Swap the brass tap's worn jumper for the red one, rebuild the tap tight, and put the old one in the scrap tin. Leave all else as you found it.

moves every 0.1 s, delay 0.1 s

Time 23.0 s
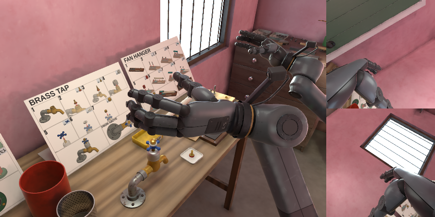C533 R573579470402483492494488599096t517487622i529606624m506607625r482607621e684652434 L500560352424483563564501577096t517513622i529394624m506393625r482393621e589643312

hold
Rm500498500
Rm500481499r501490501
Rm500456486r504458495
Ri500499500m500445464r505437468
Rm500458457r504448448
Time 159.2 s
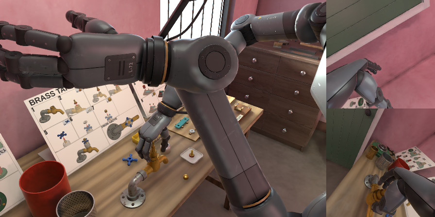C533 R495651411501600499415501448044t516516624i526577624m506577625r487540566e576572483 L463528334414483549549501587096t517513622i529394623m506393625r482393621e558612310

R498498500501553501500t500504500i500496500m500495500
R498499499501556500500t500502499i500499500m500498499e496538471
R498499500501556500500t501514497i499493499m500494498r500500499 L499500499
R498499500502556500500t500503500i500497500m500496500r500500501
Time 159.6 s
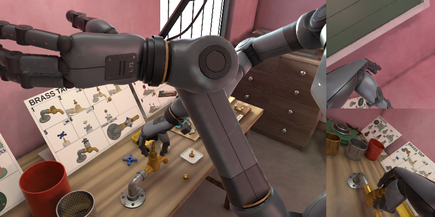C533 R495649411500600499403500523033t517522623i526571624m506572624r487540566e580590475 L463528334414483548549501587096t517513622i529394623m506393625r482393621e558612310

R499499500502556499500t500506501i499493501m500491501e480526451
R500499499501545499500t500500501i500498501m500495501r500500501
R501499499502523499500t500503500i500495500m500496500
R502500500502507499500t500503499
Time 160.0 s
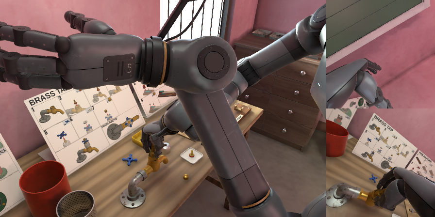C533 R494649410499600499441501581020t517529624i525565625m506566625r487540567e573601457 L462528333414483548549501587096t517513622i529394623m506393625r482393621e557612310

Rt501515496i499491498m500491497r500500498
Rt503526490i499486495m500486494r500500497
Rt503526489i499485494m500485493
R501500500500489499500t503522491i499487495m500488494r500500497
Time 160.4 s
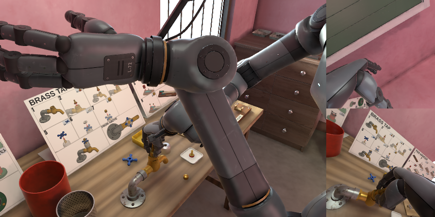C533 R494649411499600500443500582012t517534622i525562624m506563624r487540565e573602455 L462528334414483548549501587096t517513622i529394623m506393625r482393621e557612310

R501500500500468500500t503521492i499487496m500487495r500500497e510487531
R502500500500451500500t503520492m500488495r500500497
R502500500500445500500t502518494i499489497m500489496r500500497
R502500500500445500500t502519493i499487496r500500497e516468542
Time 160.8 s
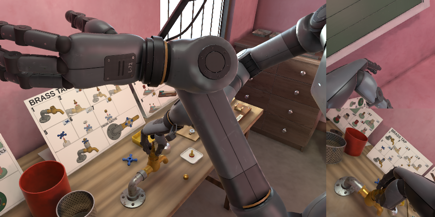C533 R495649411500600501410500543012t517534622i525562625m506563624r487540561e576597466 L463528334414483549549501587096t517513622i529394623m506393625r482393621e557612310

R502500500499445500500
R502500500499446500500i499488496r500501498
R502501500499448500500r500501498
R502501500499452500500
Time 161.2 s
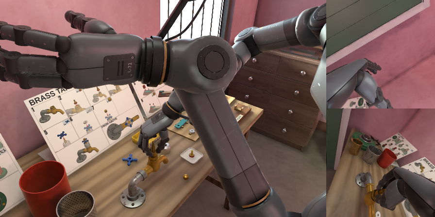C533 R495649411500600501410500455012t517534622i525562625m506563624r487541558e579578483 L462528334414483549549501587096t517513622i529394623m506393625r482393621e557612310

R501501500499460500500
R500501500500466500500r500501499
R500501500501468500500
R500501500501468499500
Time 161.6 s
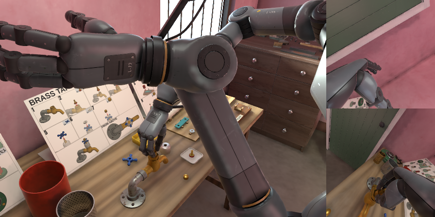C533 R495649412499600500447500415012t517534622i525562624m506563624r487542557e570563482 L462528334414483548549501587096t517513622i529394623m506393625r482393621e558612310

R500501500500466499500e488513487
R500501499500464499500e493528485
R500501500500460500500
R499501499500452500500
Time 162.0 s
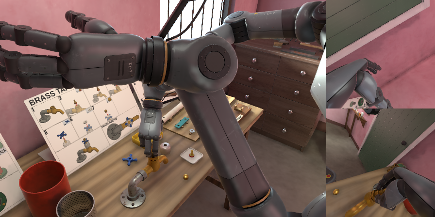C533 R495649412499600500490500401012t517533623i525561624m506562624r486542556e567568478 L462528334414483548549501587096t517513622i529394623m506393625r482393621e557612310

R499501499501446499500
R499501499501444499500
R499501498501444499500t501510497i500495498m500495498e467499445
R500501498501445500500t499500500i500499500m500501500
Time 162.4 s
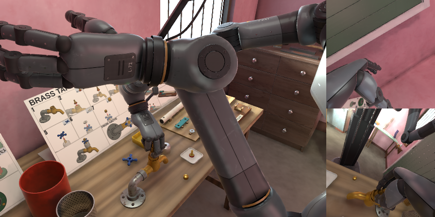C533 R494648412499600499571500429012t518533623i525562624m506562624r486542556e552572455 L462528334414483548549501587096t517513622i529394623m506393625r482393621e557612310

R500501498501469500500t499499500i500501500
R501501499501512499500t499499500i500502500m500502500
R502501500501544499500t499499499i500502500m500503500e518503539
R502501502500555499500t499499499i500502500m500504500
